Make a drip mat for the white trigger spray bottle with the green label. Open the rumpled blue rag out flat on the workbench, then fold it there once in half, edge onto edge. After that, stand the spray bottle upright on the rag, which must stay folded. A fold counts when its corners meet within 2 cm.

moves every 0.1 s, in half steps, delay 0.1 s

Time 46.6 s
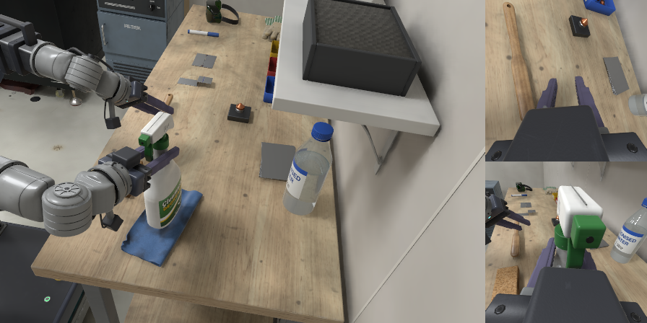C543 R478623387542525587590500456030e428606341 L468649449559566546580446475028e407606431

R498546501e500550500 L500550500e501550502
R498538501e500544500 L499540502e500544500
R498520501e500526500 L499522502e498526501
hold
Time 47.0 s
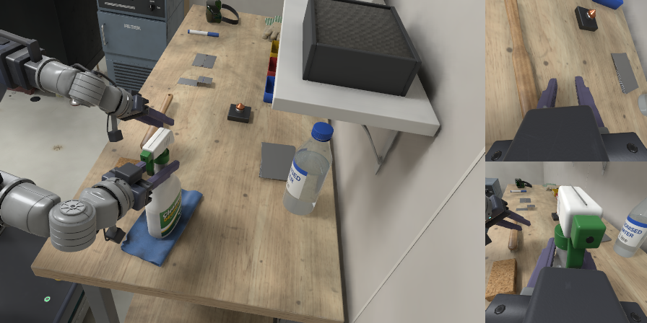C543 R478632387542523588590500457030e428617341 L468658449559566546580445475028e407617431

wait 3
R500496500500500500500
hold
hold
R498496501 L498498501
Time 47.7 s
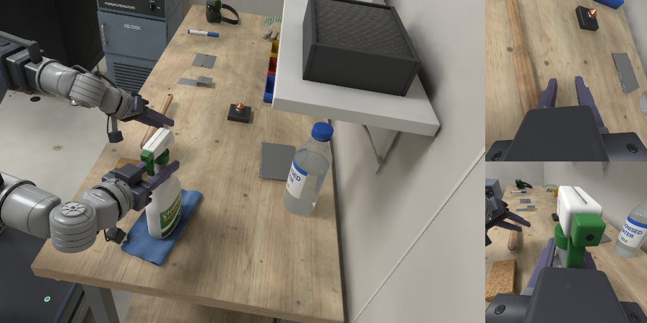C543 R478631387542523588590500457030e428617341 L468658449559566546580446475028e407617431

hold
R500496500500500500500
hold
hold
R498496501
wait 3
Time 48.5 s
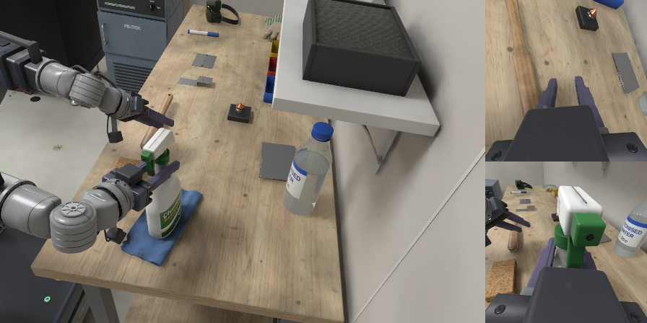C543 R479631387542523588590500456030e428617341 L468658449559566546580446475028e407617431

hold
R500498500500500500518
hold
hold
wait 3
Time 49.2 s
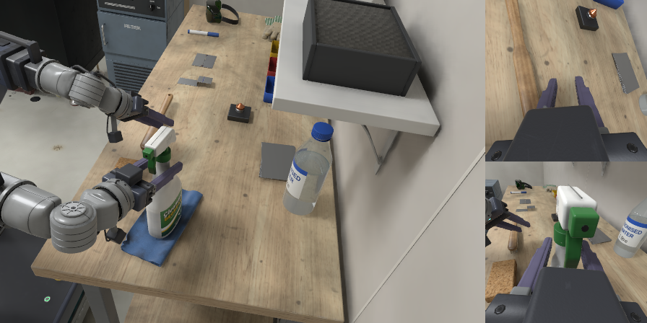C543 R479631387542523588590500456048e429617341 L468658449559566546580445475028e407617431

R497500497
R488504481498500501500
R478504461
R470502442498500501500
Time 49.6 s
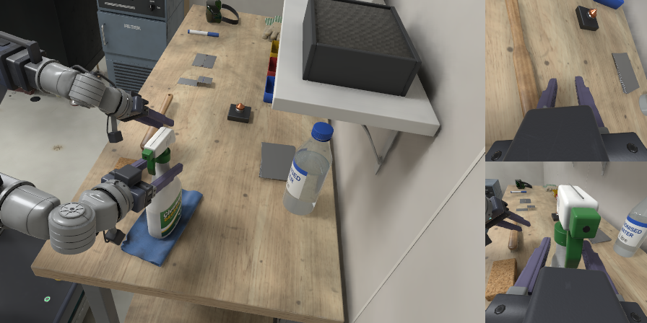C543 R478632386542524587590500457048e428617340 L468658449559566546580445475028e407617431

R466500433
R465498431
R465498431
R467498430
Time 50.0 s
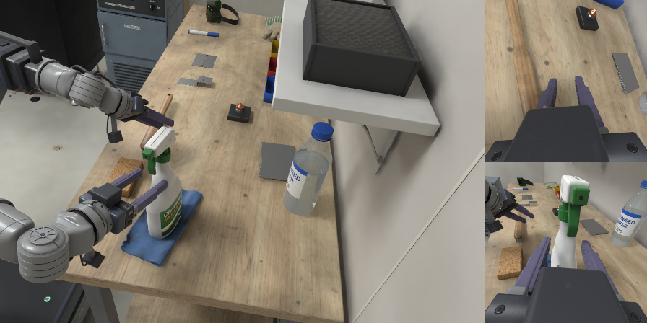C543 R472632373542525587590500456048e423617330 L468658449559566546580445475028e407617431

R468498434
R473498445
R480498462
R490498480
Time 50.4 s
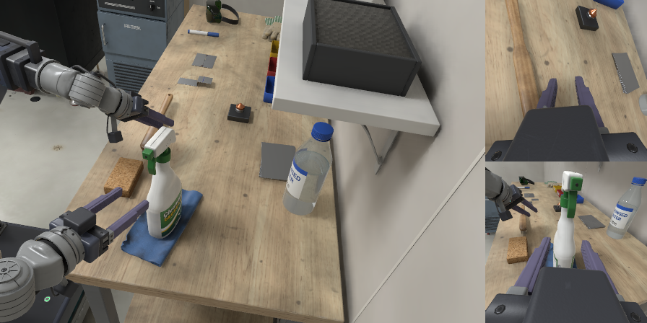C543 R465632361542524587590500456048e418617319 L467658449559566546580445475028e407617431

hold
hold
hold
hold
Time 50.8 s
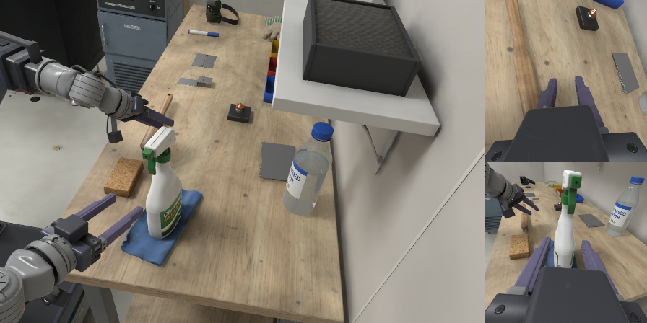C543 R464632358542524587590500457048e417617317 L467658449559566546580445475028e407617431

hold
hold
hold
hold
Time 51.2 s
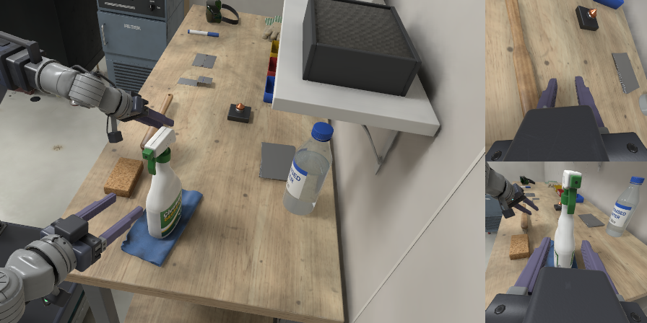C543 R464632358542525587590500457048e417617317 L467658449559566546580445475028e407617431

hold
hold
hold
hold
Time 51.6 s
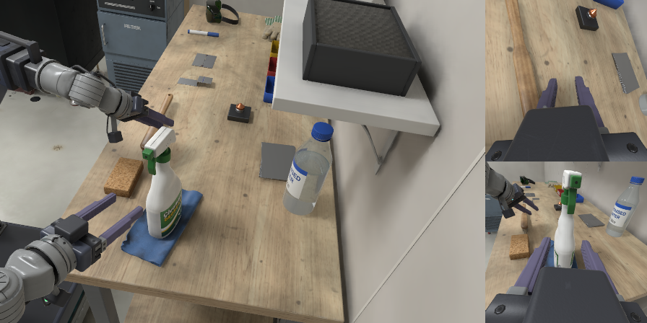C543 R464632358542525587590500457048e417617317 L467658449559566546580445475028e407617431

done
